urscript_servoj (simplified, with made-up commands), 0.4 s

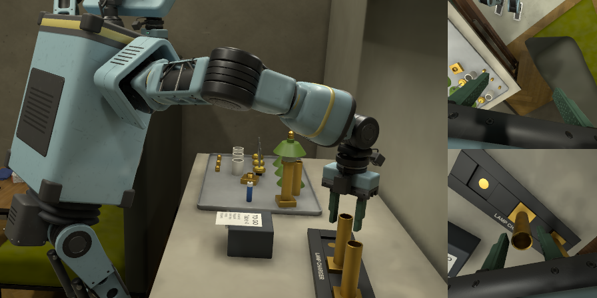R joints 53 105 -58 93 -78 68 -19, 289 -666 958, 0 -1 -100, 13 -99 1, 48. L joints 2 139 37 119 137 -78 47, 353 249 1213, 0 0 -100, 0 100 0, 110. Torso joints 474. Base. Camera -516 -1195 1382, 62 73 -28, 77 -64 4
right: servoj([0.9192, 1.8405, -1.0185, 1.6168, -1.3584, 1.1827, -0.3267])
right: rq_move(143)
left: servoj([0.0403, 2.4268, 0.6382, 2.0758, 2.3974, -1.3641, 0.8130])
left: rq_move(0)
set_torso([0.474])
set_base([0.000, 0.000, 0.0000])

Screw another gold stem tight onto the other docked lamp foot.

right: servoj([0.9217, 1.8381, -1.0180, 1.6181, -1.3654, 1.1828, -0.6072])
set_base([0.000, 0.000, 0.0004])
